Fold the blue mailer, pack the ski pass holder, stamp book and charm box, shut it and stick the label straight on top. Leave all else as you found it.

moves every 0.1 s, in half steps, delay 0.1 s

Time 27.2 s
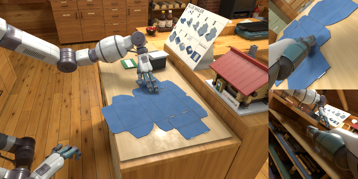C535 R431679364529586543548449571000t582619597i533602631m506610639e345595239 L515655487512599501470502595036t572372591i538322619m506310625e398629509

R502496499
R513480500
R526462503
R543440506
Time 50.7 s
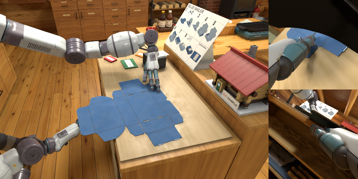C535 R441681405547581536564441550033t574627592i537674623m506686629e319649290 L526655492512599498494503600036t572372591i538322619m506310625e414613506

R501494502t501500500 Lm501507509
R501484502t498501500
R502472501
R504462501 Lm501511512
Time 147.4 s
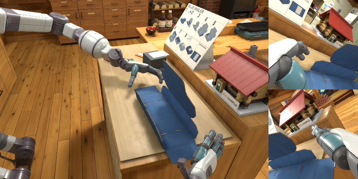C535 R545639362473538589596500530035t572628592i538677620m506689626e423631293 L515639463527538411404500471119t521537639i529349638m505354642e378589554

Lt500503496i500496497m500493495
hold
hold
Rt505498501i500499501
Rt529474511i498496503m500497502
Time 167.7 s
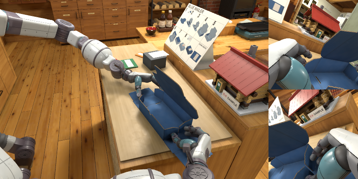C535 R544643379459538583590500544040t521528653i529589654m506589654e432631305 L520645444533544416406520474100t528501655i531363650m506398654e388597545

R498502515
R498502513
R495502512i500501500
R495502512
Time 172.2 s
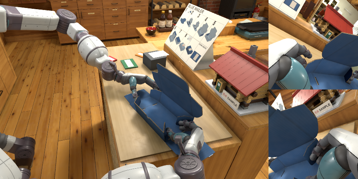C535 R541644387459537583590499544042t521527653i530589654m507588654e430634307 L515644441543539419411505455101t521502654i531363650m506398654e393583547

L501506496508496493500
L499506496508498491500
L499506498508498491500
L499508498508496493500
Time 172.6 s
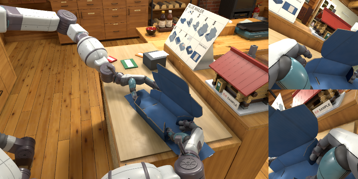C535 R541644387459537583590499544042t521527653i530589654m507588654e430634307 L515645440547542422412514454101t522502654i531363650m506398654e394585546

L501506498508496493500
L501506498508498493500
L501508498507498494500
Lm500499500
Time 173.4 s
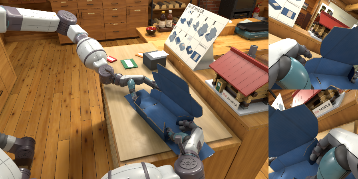C535 R541644387459538583590499544042t521527653i530589654m506589654e430634307 L514645440550543425414519453102t527502655i531363650m506396654e394585546

Lm500508501
Lm500506501
Lt495500500m500501501
Lm500499500
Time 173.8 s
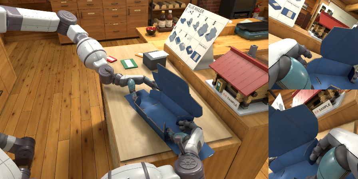C535 R541644387459538583590499544042t521527653i530589654m506589654e430634307 L514645440550543425414520453099t527502655i531363650m506402656e394585546

Lt495501499
hold
hold
hold
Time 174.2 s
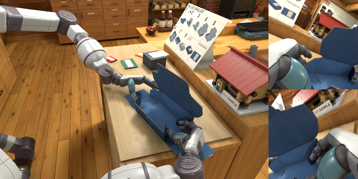C535 R541644387459538583590499544042t521527653i530589654m506589654e430634307 L514645440550543425414520453101t527503654i531363650m506401656e394585546

hold
Li500499500
L501508498
Li500499500
Li500497499
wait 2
Lm500511500
Lm500510500
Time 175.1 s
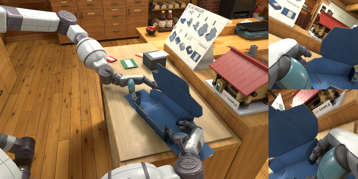C535 R541644387459538583590499544042t521527653i530589654m506589654e430634307 L514645440550543425414520453103t527503654i531359649m506401656e394585546

hold
Lm500502500
Lt494502499m500499500
hold
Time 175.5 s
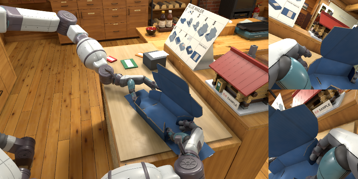C535 R541644387459538583590499544042t521527653i530589654m506589654e430634307 L514645440550543425414520453099t527503654i531359649m506407656e394585546

Lt495503499
hold
hold
Li499509504
Li500514505
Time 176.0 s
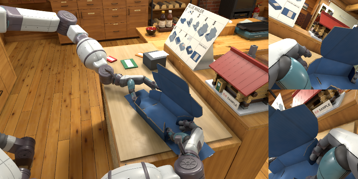C535 R541644387459538583590499544042t521527653i530589654m506589654e430634307 L514645440551543425414520453100t527503654i531359649m506406656e394585545

Li501515505
Li501515504
Li500516503
Li499516503
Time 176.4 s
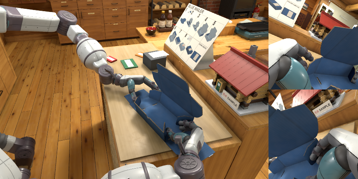C535 R541644387459538583590499544042t521527653i530589654m506589654e430634307 L514645440551543425414520453092t527503654i531376655m506406656e394585545

Li499516502
Li499516501
Li500516500
Li500516500
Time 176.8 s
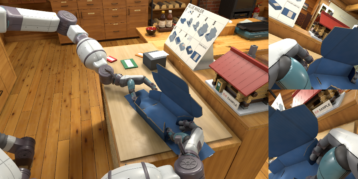C535 R541644387459538583590499544042t521527653i530589654m506589654e430634307 L515645440551543425414520453083t527504654i530394658m506407656e394585545

Li500516499
Li500516498
Li499515498
Li499511498
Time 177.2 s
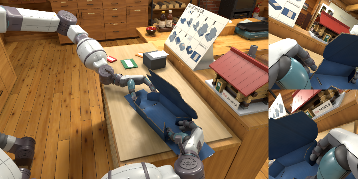C535 R541644387459538583590499544042t521527653i530589654m506589654e430634307 L515645440551543425414520453075t527504654i530411657m506407656e394585545

Li499505498
hold
hold
hold
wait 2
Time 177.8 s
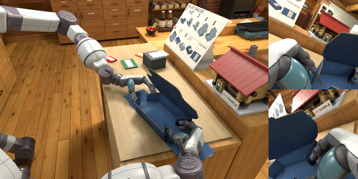C535 R541644387459538583590499544042t521527653i530589654m506589654e430634307 L514645440551543425414520453071t528504654i529418655m506407656e394585545

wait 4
L501502498t494494501i501506499m500505498
L501498498m500506498
L499496496498500501500
L494496495493498504500t496495500
L492496494492498507500i500503499
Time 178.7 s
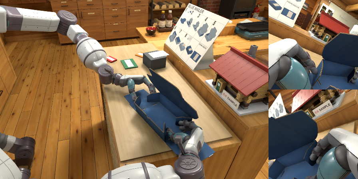C535 R541644387459537583590499544042t521527653i530589654m507589654e430634307 L514645440551543425414519453064t524501654i530422655m506412654e394585546

L493496492492500507500t499497500
L495496491492500507500t500497500i500503499m500501500
L493498492490498507500i500503499m500502500
L495498489490496507500
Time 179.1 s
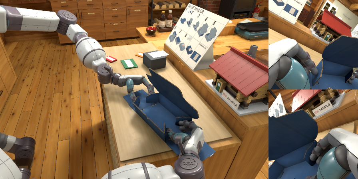C535 R541644387459537583590499544042t521527653i530589654m507588653e430634307 L512644438549541423414512451060t521498654i530423654m506413654e394585546

L495498489490496509500t501498500i500503500m500502500
L497498489492498509500t501497500
L497498490492498507500i500503500m500502500
L500500492t500497500i500504500m500502500
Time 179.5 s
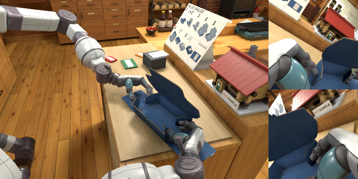C535 R541644387459538583590499544041t521527653i530589654m506588653e430634307 L511643436549538421414502448054t521495654i530426654m506415654e394584546

L504500493t501497500i500504500m500503500
L508500491t501496500i500504500m500503500
L507502488501500502500t501495500i500504499m500504500
L507502488t501494500i500484500m500493500
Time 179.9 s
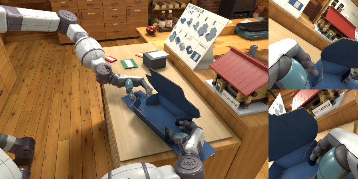C535 R541644387459538583590499544041t521527653i530589654m506588653e430634307 L512643435549537421415501448047t521492654i530430654m506418654e396584545

L507502488t501493500
L507502489t501492499i500485500
L507502489t501492500i500495500m500498500
L509500487t500495500
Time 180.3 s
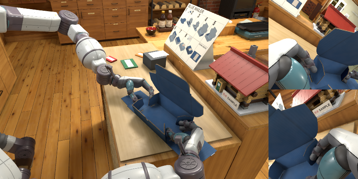C535 R541644387460538583590499544042t521527653i530589654m506588653e430634307 L512643433548537421415500448052t521486654i530416654m506412654e397584544

L508500485t500499500i500498500
L508502485t500501500e516496489
L509502487t500503500i500498501m500499500
L509502489t500502500
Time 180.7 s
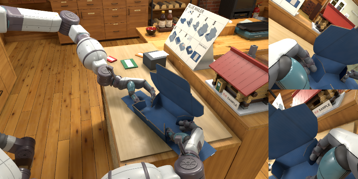C535 R541644387460538583590499544042t521527653i530589654m506588653e430634307 L514643430548537421415500448049t521482653i530414654m506411654e400584542

L509502489t501500500i500501500m500500499
L511502486m500501500
L511502486t501497500
L511502486t501497500i500501500
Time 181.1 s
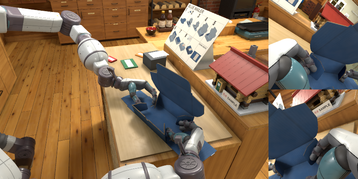C535 R541644387460538583590499544042t521527653i530589654m506588653e430634307 L515643428548537421415500448050t521483653i530415654m506412653e402584540

L509502487
L507500489t500500499i500499500
L506500492t500503500i500498500m500499500
Lt500505500i500497500m500498500
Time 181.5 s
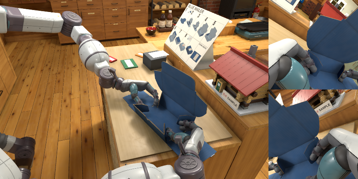C535 R541644387460538583590499544042t521527653i530589654m506589654e430634307 L517643426549538421415500448046t522480653i530415654m506412654e404585538

Lt500506500i500497500
Lt500503500i500499500
Lt500499500i500502500m501500500
Lt500493500i500505500m500501500
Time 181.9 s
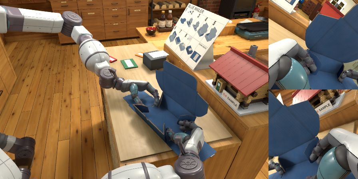C535 R541644387460538583590499544042t521527653i530589654m506589654e430634307 L517643425549538421415500448052t521484653i530412654m505412654e404585538

L501502498t501489500i500507499m500503500
L503502497503500497500t501492500i500505499m500502500
L503502495505500494500t500499500i500500499m500499500
L502502491508500493500t500506500i500496500
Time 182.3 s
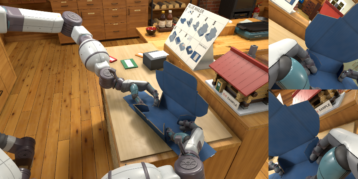C535 R541644387460538583590499544042t521527653i530589654m506589654e430634307 L517643425549538421415501448038t522475653i530419653m506414653e404585537

L499502490512500490500t499509500i500494501m500496500
L499502490513500488500t499510501m500497501
L500506494512500490500t500508500i500496501m500497501
L500506494512500490500t500506500
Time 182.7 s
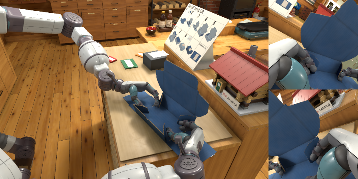C535 R541644387460538583590499544042t521527653i530589654m506589654e430634307 L517643423552540425415511448048t522481653i530414654m506412653e405586536

L499508496512500490500t500501500i500499500m500499500
L499510496512500490500t500496500i500503500m500501500
L501512498512500490500t500490499i500507499m500503499
L501518498t500487499i500509498m500504499
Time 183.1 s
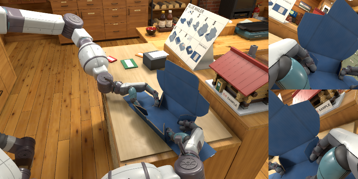C535 R541644387460538583590499544042t521527653i530589654m506589654e430634307 L517644423555543428417521449052t522484653i530412654m506411654e406587535

L502522499t499492499i500505499m500502499e502510493
L502520501t497501500i500499500m500499500e503506495
Lt497508501i500495501m500498501
Lt496511501i500494501m499497501
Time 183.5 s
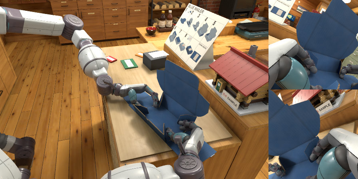C535 R541644387460538583590499544042t521527653i530589654m506590654e430634307 L517646422556543429417525450036t525473652i530419653m506414653e407588534

Lt496513501i500495501
R501506502 L502516499t496514501i500496501m499496502
R502498501 Lt496514501i500497501m499495502
R504490499 Lt495513501
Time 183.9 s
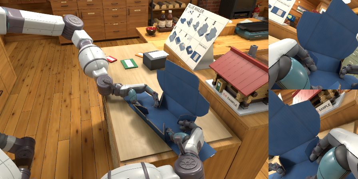C535 R541644387460538583590499544042t521527653i530589654m506590654e430634307 L517646422556543429417525450041t526475653i530413654m507414652e407589534

R510490491 Lt495513500i500498500
R514496483
R516500478
R516500478 Lt494509501i500501500
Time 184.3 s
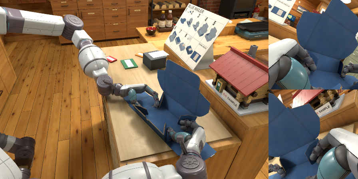C535 R542642385459538583590500544043t521527653i530589654m506590654e431633306 L517646423556543429418525449046t527479653i530410654m507414653e407589534

R516500478 Lt494504500i500503499m499497501
R516502478 Lt495501500i500506499m499498501
R516504478 Li500504499
R516504478 Li500502500
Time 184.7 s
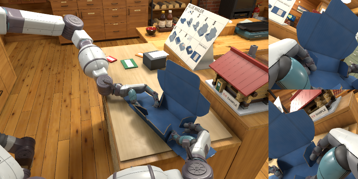C535 R545642381459537583590500544043t521527653i530589654m506590654e433631306 L517646422556543429417525449045t527478653i530413654m507413653e407589534

R516502478 Lt494503500
R516500478 Lt494504500i500499500m499498501
Lt494505500
Lt494506500i500498500
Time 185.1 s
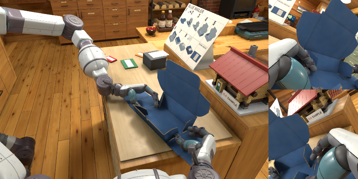C535 R548642376459537583590500544043t521527653i530590654m506590654e435628307 L517646422557543430418525449044t528478653i530415654m507413653e407589534

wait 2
Lt494504500
Li500501500
R504504499
R506506498
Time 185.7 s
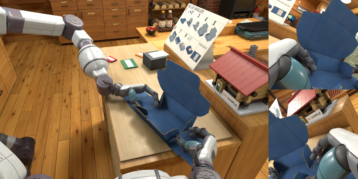C535 R548642376459538583590500544043t521527653i530590654m506590654e436628307 L517646422557543430418525449045t527478653i530413654m507413653e407589534

hold
hold
hold
R503502491502506499500e490502486
R502502480502512499500
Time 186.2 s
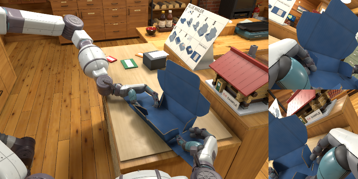C535 R549642375459538583590500544043t521527653i530590654m506590654e436628307 L517646422557543430418525449045t527478653i530414654m507413653e407589534

R502502466504518501500
R501500460506522500500
R500500452506526500500
R500502452506526500500
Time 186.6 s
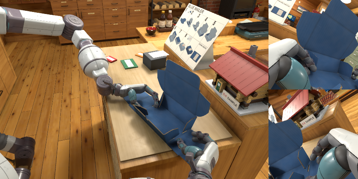C535 R549642370469536588594499533043t521527653i530590654m506590654e429631301 L517646422557543430418525449045t527478653i530414654m507413653e407588534

R499504454506526500500
R499506456506528500500
R498508459506528500500
R499508461506528500500
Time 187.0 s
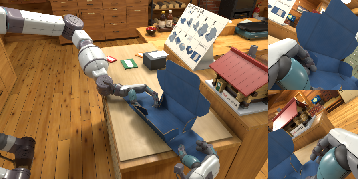C535 R550642359490532594599497512043t521526653i530590654m506590654e415637293 L517646422557543430418525449045t527478653i530414654m507413653e407589534

R499506461508526500500
R496506459508524500500
R496512459506524500500
R496514459506526500500e452514479
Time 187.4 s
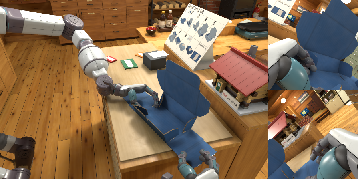C535 R549642351505527596600497495043t521526653i530590654m506590654e408640290 L517646422557543430418525449045t527478653i530414654m507413653e407589534

R497520461506528500500
R495524464506530500500
R498530471506530500500
R499534482506530500500
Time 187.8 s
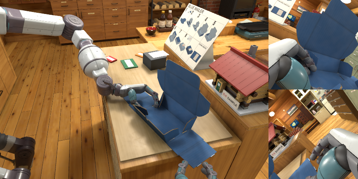C535 R549645343524524594597498475043t521526653i530590654m506590654e397643286 L517646422557543430418525449045t527478653i530414654m507413653e407589534

R502538491506528500500
R506542498506522500500
R510546499506520498500
R513546502504518499500
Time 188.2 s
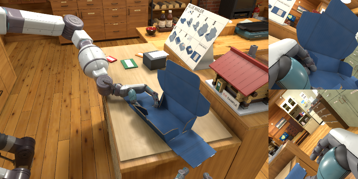C535 R550652340542520589590499457043t521526653i530590654m506590654e390647287 L517646422557543430418525449045t527478653i530414654m507413653e407589534

R517538509502516501500
R522528516502512501500
R525520526
R528512531
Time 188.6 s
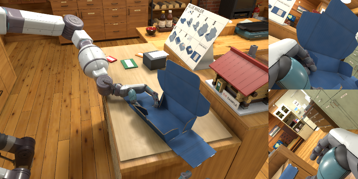C535 R554660342552517584585500447043t521526653i530590654m506590654e391652296 L517646422556543430418525449045t527478653i530414654m507413653e407589534

R529506535
R527508534
R523508529
R518504520
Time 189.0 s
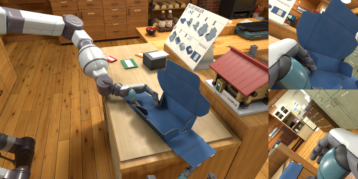C535 R558660348552517584585500447043t521526653i530590654m506590654e395653301 L517646422556543430418525449045t527478653i530414654m507413653e407589534

hold
hold
hold
R502504501
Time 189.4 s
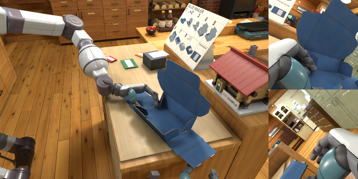C535 R560661350552517584585500447043t521526653i530590654m506590654e397654303 L517646422556543430418525449045t527478653i530414654m507413653e407589534

hold
hold
R506498500
R511494501
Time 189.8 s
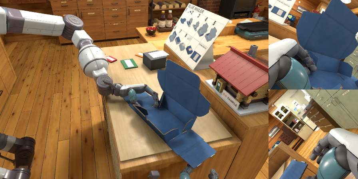C535 R560661351552517583585500447043t521526653i530590654m506590654e397654304 L517646422556543429418525449045t527478653i530414654m507413653e407589534

R510484499
R507474496
R505466494
R503466497
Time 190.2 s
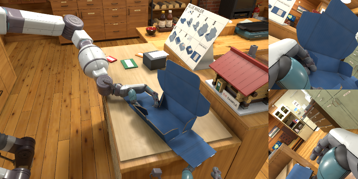C535 R562656350552517583585500447043t521526653i530590654m506590654e398654305 L517646422556543429418525449045t527478653i530414654m507413653e407589534

R502466499
R502468501501498502500t500499500
R501466504503498503500
R499466504502500508500t501499500
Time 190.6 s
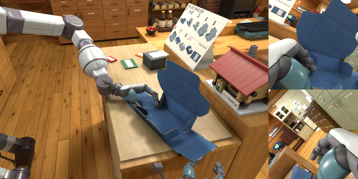C535 R562648350552517584585501447043t521526653i530590654m506590654e399654306 L517646422556543429418525449045t527478653i530414654m507413653e407589534

R496468507502500508500
R497466509500500508500
R495468512499500511500
R494470514498498513500
